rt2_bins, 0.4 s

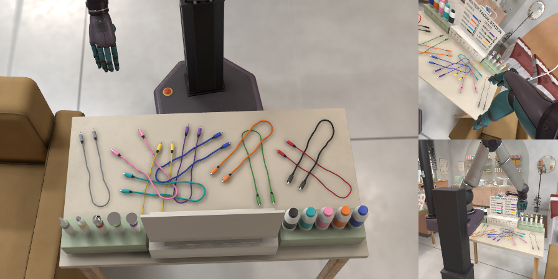R 304 -336 1158, 0 0 -100, 100 0 0, 96, tips 15 -12 123, 21 106 124, 4 106 125, -13 107 122, -28 104 102. Base. Camera 1351 -192 2581, -44 6 -90, 17 99 -1

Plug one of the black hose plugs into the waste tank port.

0 129 128 128 128 128 128 0 128 128 128 128 128 128 128 128 128 128 128 128 128 128 128 210 151 132
